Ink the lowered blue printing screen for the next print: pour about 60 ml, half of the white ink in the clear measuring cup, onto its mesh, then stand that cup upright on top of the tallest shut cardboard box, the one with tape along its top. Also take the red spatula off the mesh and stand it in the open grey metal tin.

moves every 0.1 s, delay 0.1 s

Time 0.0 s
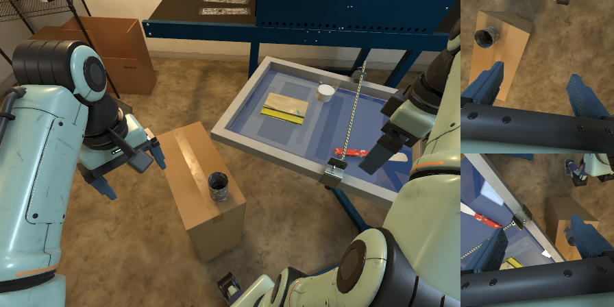C554 R574586313500600500423500437094e539557255 L455594305500600500423500437094e455568237

hold
R501501504501501500500
R502503510502502500500
R504507520505505501500
R505512530508508502500
R507516542511511502500
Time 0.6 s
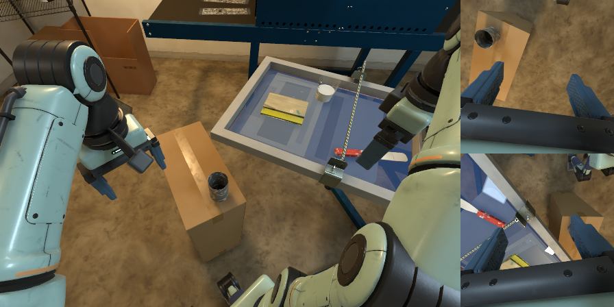C554 R575588320499600505419502441094e540557257 L455594305500600500423500437094e455568237

R509519551513513502500
R509521558514514502500
R509523560515514503500
R508523561515514503500
R507522562515515503500
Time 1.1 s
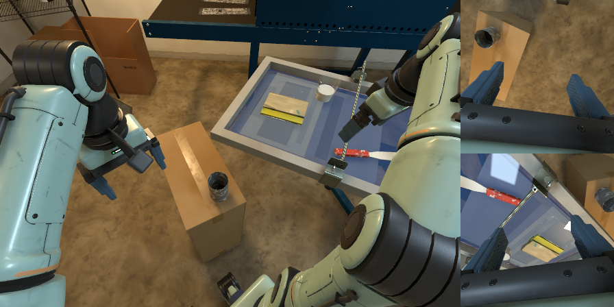C554 R579598345499596527408509461094e544558266 L455594305500600500423500437094e455568237

R507521563515515502500
R508521563515515502500
R510522561515515502500
R511522560516515503500
R511521560516515503500
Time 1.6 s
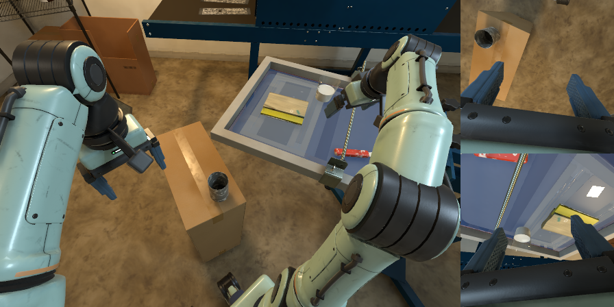C554 R583608373504588547402512487094e549561278 L455594305500600500423500437094e455568237

R511520561516514503500
R510520561515514502500
R510520561515515502500
R509520561515515502500
R510519561516515502500
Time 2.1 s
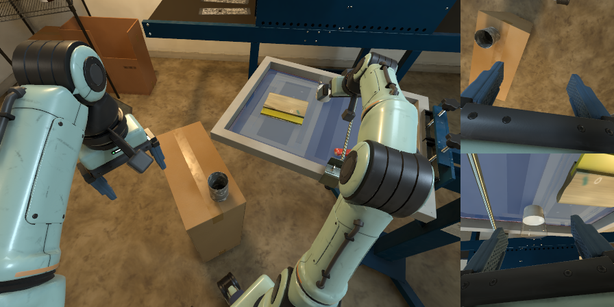C554 R589617401514575564401508512094e555568293 L455594305500600500423500437094e455568237

R509518556515513502500
R509517548513512502500
R508513537510510502500
R506510526508507501500
R503505515505504500500
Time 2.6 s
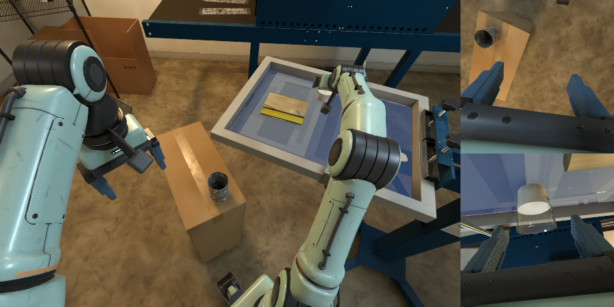C554 R592625421524564573405500531094e558579307 L455594305500600500423500437094e455568237

hold
hold
hold
R501501500
R503504502
R506508505
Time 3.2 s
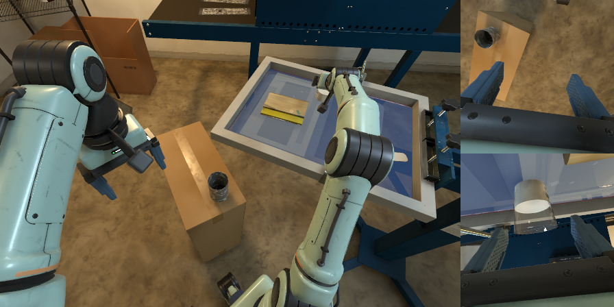C554 R593626423525562574405500532094e557580308 L455594305500600500423500437094e455568237

R509514511
R511518516
R511521522
R511521525
R510520524
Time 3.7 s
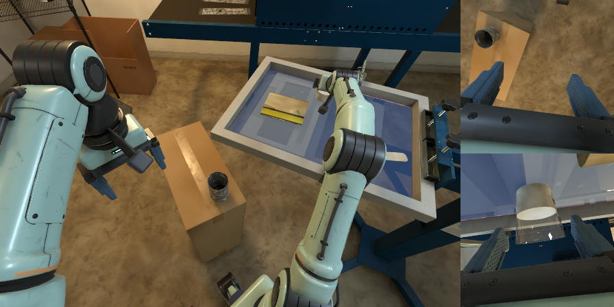C554 R597633430525562574405500532094e561589316 L455594305500600500423500437094e455568237

R508517521
R505512515
R503507510
R501503505
R501501502
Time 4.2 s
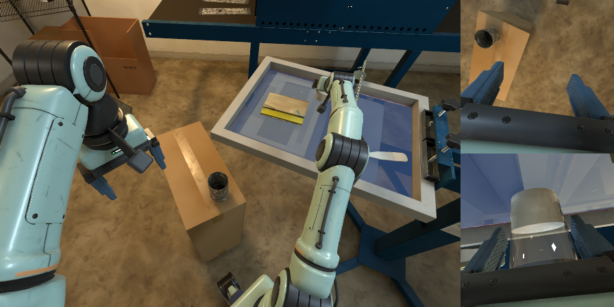C554 R600639437525562574405500532094e562599322 L455594305500600500423500437094e455568237

hold
R500500500501500500494
hold
R500500500500500500494
hold
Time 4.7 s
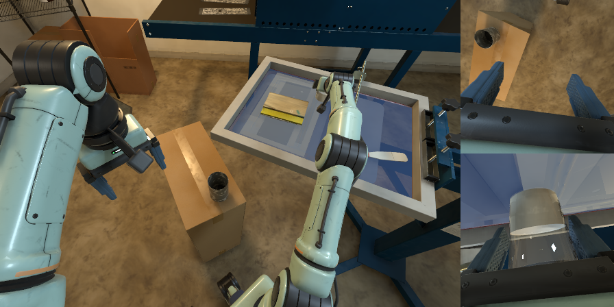C554 R600639438525561575405500532082e562599322 L455594305500600500423500437094e455568237

R500500500500500500494
R500500500
R500500500
R500497500500500500494
R501493500
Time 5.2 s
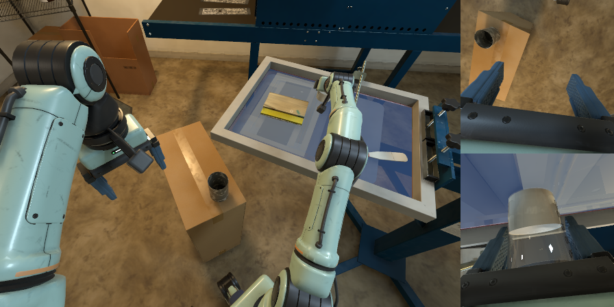C554 R600639438525561575405500532078e563599322 L455594305500600500423500437094e455568237

R500486500
R500480500
R499476500500500500494
R499475500
R500480500
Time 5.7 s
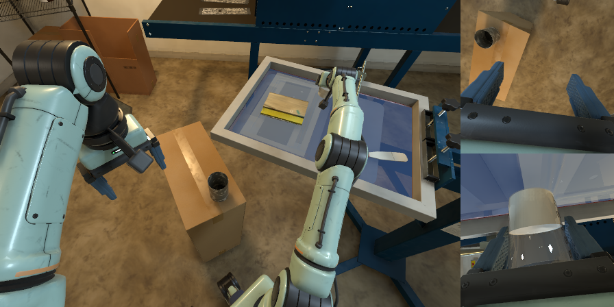C554 R600632437525562575405500532077e562599322 L455594305500600500423500437094e455568237

R500487500
hold
hold
R500499500
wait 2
R498500496499501502500
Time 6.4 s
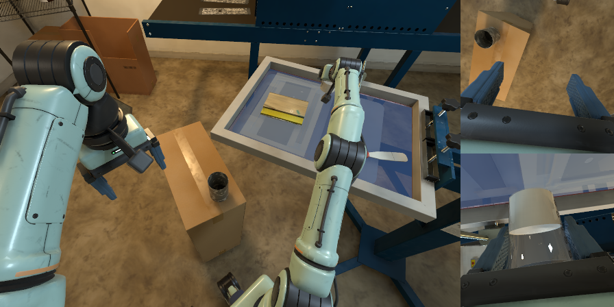C554 R600627437525562575405500532077e562600323 L455594305500600500423500437094e455568237

R495500492499502504500
R490499484497503508500
R486499477496504511500
R482501470495505515500e501470478
R480502467494505517500e501470475
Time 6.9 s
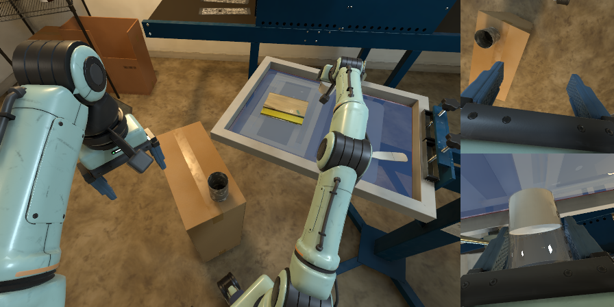C554 R596627431521567571407491536077e561591317 L455594305500600500423500437094e455568237

R479503465493506519500
R479502465493506519500
R479502465493506519500
R479501465493506519500
R479500465493506519500
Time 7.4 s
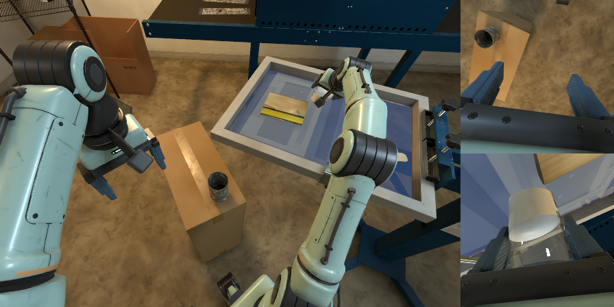C554 R587629415506577563417469547077e561579306 L455594305500600500423500437094e455568237

R479500465493506519500
R479500467494505519500
R481500470494505518500
R485500476494504518500
R489500482495503517500
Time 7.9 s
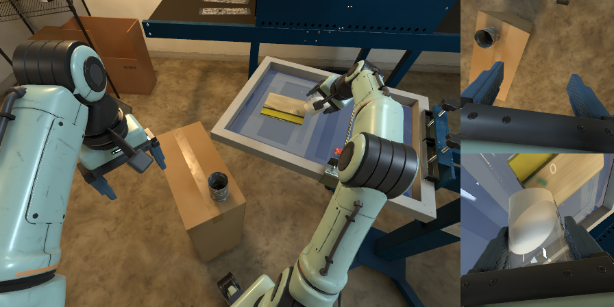C554 R577629401488582555434452557077e558572298 L455594305500600500423500437094e455568237

R494500489496501516500
R497499495497500515500
R499499499497500514500
R500499501497500513500
R500500501497500512500
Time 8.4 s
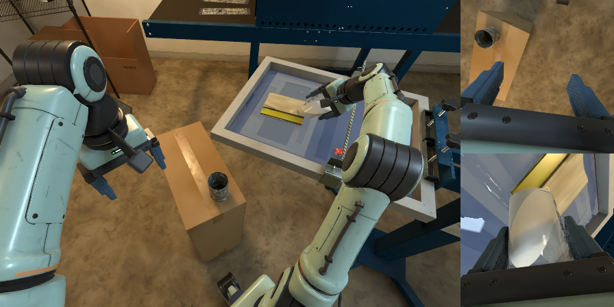C554 R575629397469580551448441562077e562575300 L455594305500600500423500437094e455568237

R500499500498500511500
R500499500498500510500
R499499500499500509500
R499499500498500509500
R500500500498500509500
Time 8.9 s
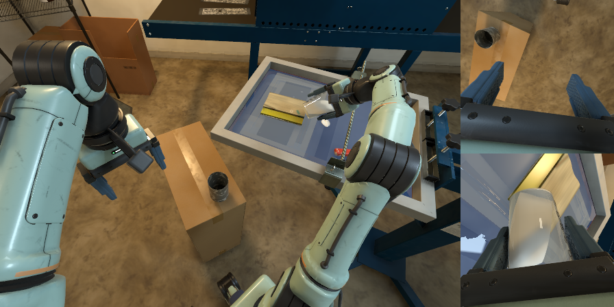C554 R575629397456576548458435564077e566579303 L455594305500600500423500437094e455568237

R500499500498500508500
R500500500499500508500
R500499500499500506500
R501500500499500504500
hold
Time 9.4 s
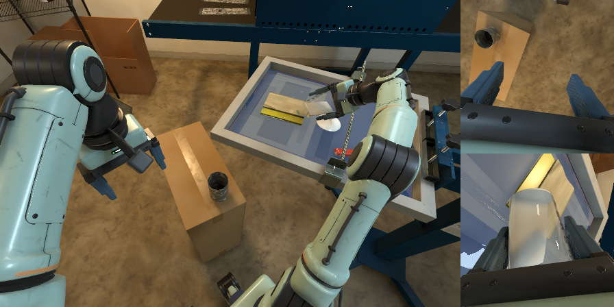C554 R575628397447571546466432565077e569582305 L455594305500600500423500437094e455568237

R501500501500500499500
R500500500501500495500
R500500500502500491500
R500499499503500486500
R501500499504500482500
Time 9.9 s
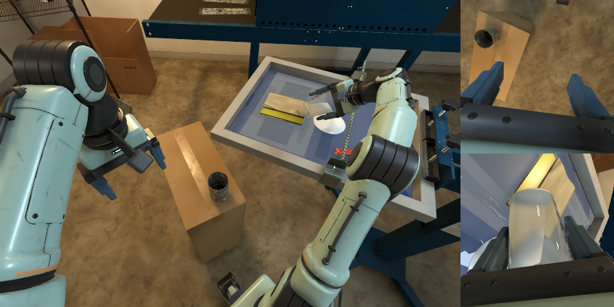C554 R575628397451574547462434565077e566580304 L455594305500600500423500437094e455568237

R501499500504500480500
R502500500504500479500
R501499501504500479500
R501498500504500479500
R501497500504500481500
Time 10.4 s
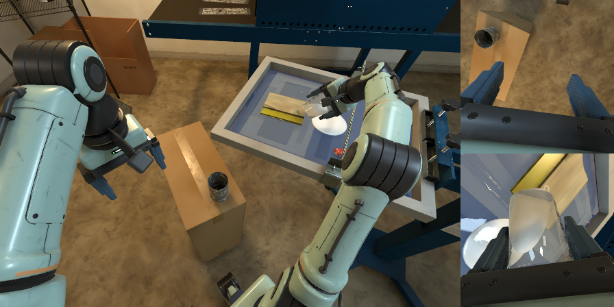C554 R576628397477582552442445560077e559572298 L455594305500600500423500437094e455568237

R501497500503500484500
R501498500503500488500
R501498500502500492500
hold
R500499500
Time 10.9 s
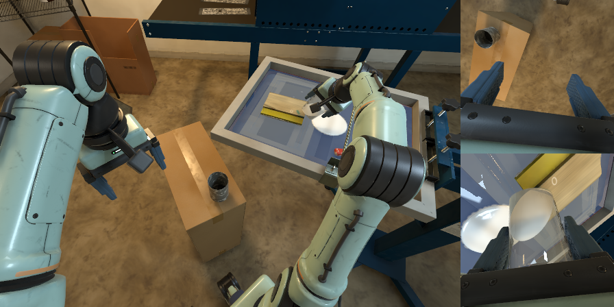C554 R576627397494583556432456558077e555569294 L455594305500600500423500437094e455568237

hold
hold
hold
R495498501500500497500
R488495502501499493500
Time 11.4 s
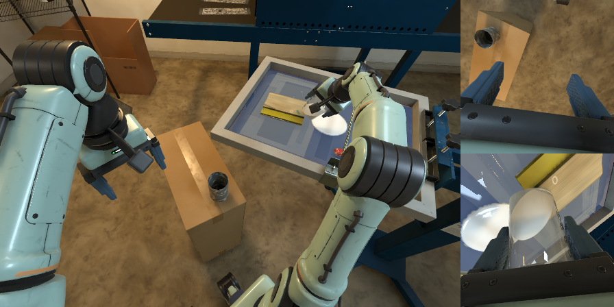C554 R576627397495583556432456558077e555569294 L455594305500600500423500437094e455568237

R475489503502499490500
R465486503502498489500
R454483505503497488500
R447484507503496487500
R443483507504495485500
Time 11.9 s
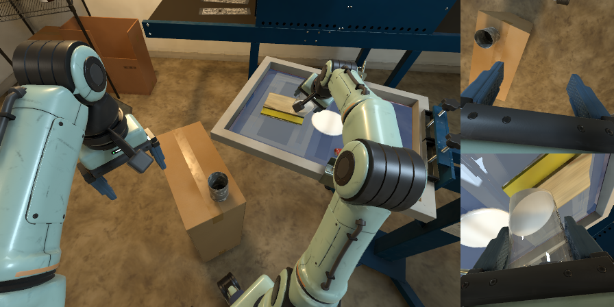C554 R562622399506581558423466555077e551566290 L455594305500600500423500437094e455568237

R443485506504495485500
R442486506505494484500
R441487507505494485500
R439489508506493485500
R439493508506493486500
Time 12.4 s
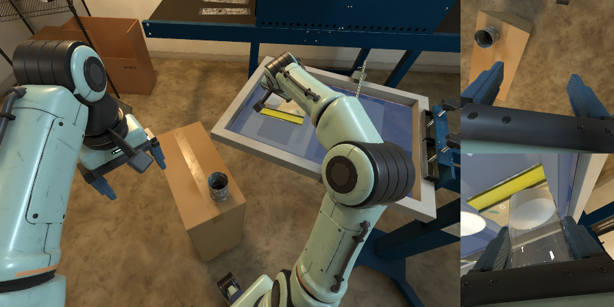C554 R535616402520574565413483546077e548568294 L455594305500600500423500437094e455568237

R439498507505493487500
R441502506505493488500e486518529
R441506506505493490500
R440511506504493492500
R439516506503493495500
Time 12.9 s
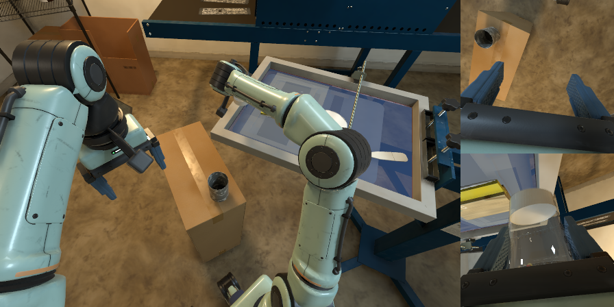C554 R507616405525564573406497535077e540576307 L455594305500600500423500437094e455568237

R440521505501493497500
R443527506501493499500
R446533507500493500500
R450541506500493500500
R454547504500494500500
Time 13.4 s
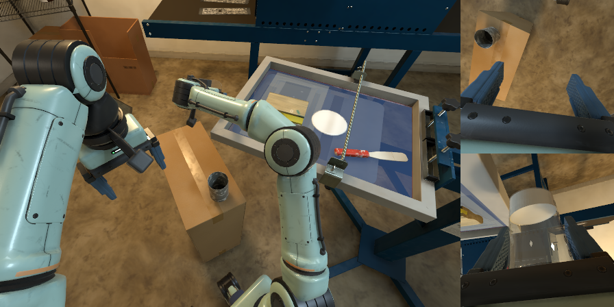C554 R481628408520562576403500525077e527588318 L455594305500600500423500437094e455568237

R459551501501495500500
R463553499501495501500e479529515
R469555498500496501500
R474557497500496500500
R480558496
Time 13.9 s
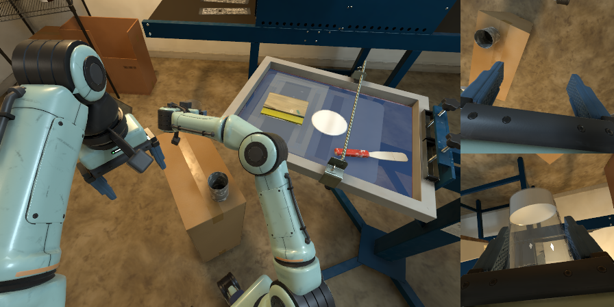C554 R463652408514562578402500517077e517601324 L455594305500600500423500437094e455568237

R483558495500498500500
R487559495
R491559496e487533509
R494556497
R497550497
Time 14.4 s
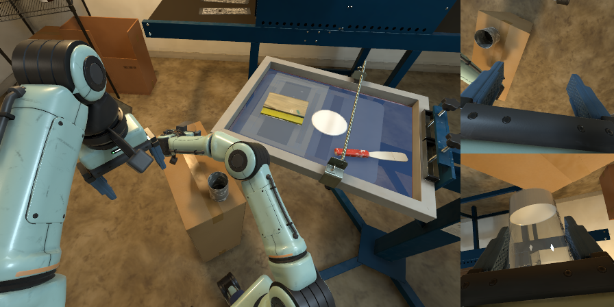C554 R456679407512562578401500515077e510615328 L455594305500600500423500437094e455568237

R499541498
R499533499
R499523501
R500515502
R500507501
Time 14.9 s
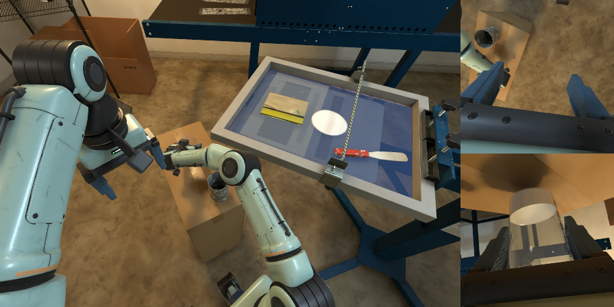C554 R456696406512562578401500515077e507624329 L455594305500600500423500437094e455568237

hold
hold
hold
hold
R500502500
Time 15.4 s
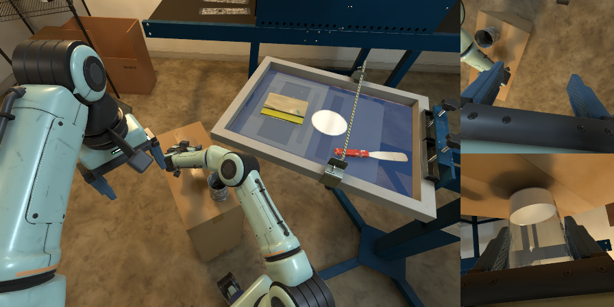C554 R456697406512562578401500515077e506624329 L455594305500600500423500437094e455568237

R499504500
R499506500
R499506500
R500506500
R501506500
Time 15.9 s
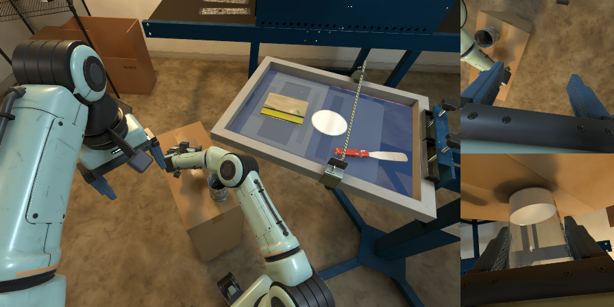C554 R456699406512562578401500515077e506626329 L455594305500600500423500437094e455568237

R501506500
R500500500
hold
R500499500
hold
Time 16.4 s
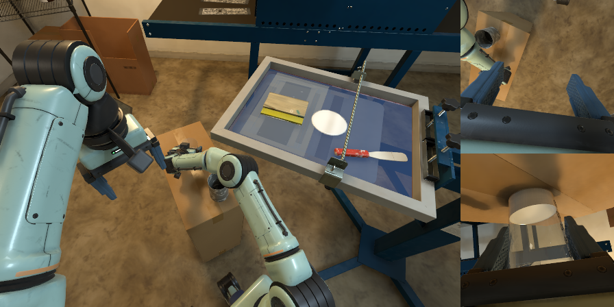C554 R456700406512562578401500515077e506626329 L455594305500600500423500437094e455568237

hold
hold
R500500500500500500517
R501500500
hold
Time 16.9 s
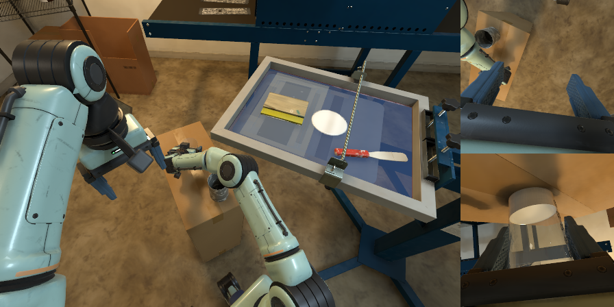C554 R456700406512562578401500515094e506626329 L455594305500600500423500437094e455568237

hold
R500500500
R499496497
R499491492
R497483483
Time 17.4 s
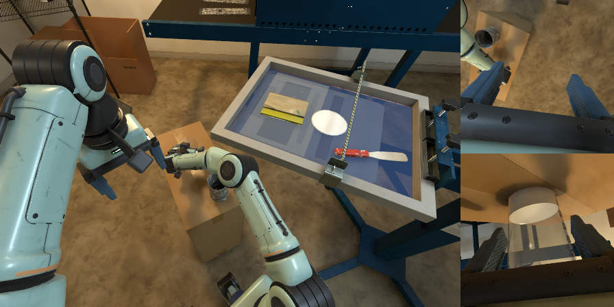C554 R456699406512562578401500515094e506625329 L455594305500600500423500437094e455568237

R496477476
R494473471
R494472470
R494475473
R496480479
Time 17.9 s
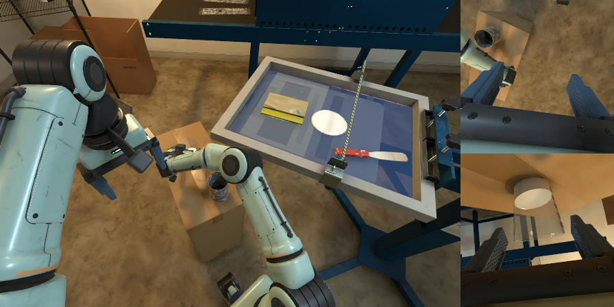C554 R454688394512561578401500515094e508612327 L455594305500600500423500437094e455568237

R498487487
hold
R500499499
hold
hold
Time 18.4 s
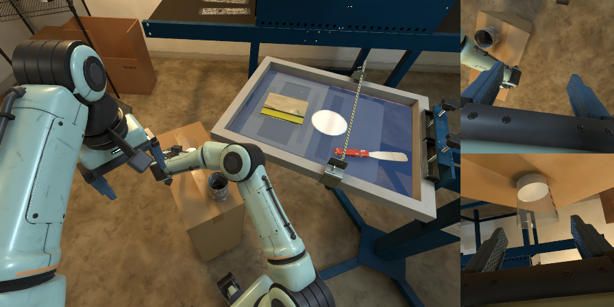C554 R453683390512562578401500515094e508610325 L455594305500600500423500437094e455568237

R505498495500501500494
R512496490499502501500
R522492483498504502494
R530488478497506503500e524476498
R536482471496509505494e529470494
